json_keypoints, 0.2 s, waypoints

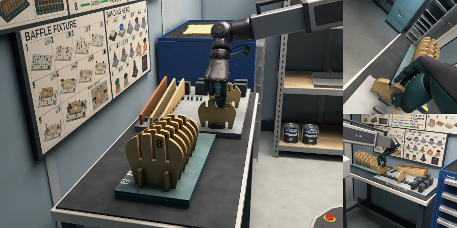R 649 59 120, 0 0 -100, 10 100 0, 20, tips 15 30 122, 23 65 123, 6 65 123, -9 31 78, -18 32 70. Base. Camera 625 1204 518, 16 -92 -36, -99 -15 -4
{"arm": {"points": [648.9, 59.3, 239.8, 646.6, 39.4, 119.8, 650.6, 79.2, 119.8], "thumb": [14.6, 30.1, 121.9], "index": [23.5, 65.1, 123.1], "middle": [5.9, 65.1, 123.1], "ring": [-9.1, 31.3, 78.4], "little": [-18.3, 32.2, 70.1]}, "base": [0.0, 0.0, 0.000]}

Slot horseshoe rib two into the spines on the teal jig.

{"arm": {"points": [647.1, 60.1, 239.8, 644.8, 40.2, 119.8, 648.7, 80.1, 119.8], "thumb": [14.7, 29.9, 122.0], "index": [23.7, 64.9, 123.0], "middle": [5.9, 65.2, 123.1], "ring": [-8.7, 30.8, 77.0], "little": [-17.6, 31.8, 70.2]}, "base": [0.1, 0.0, 0.000]}
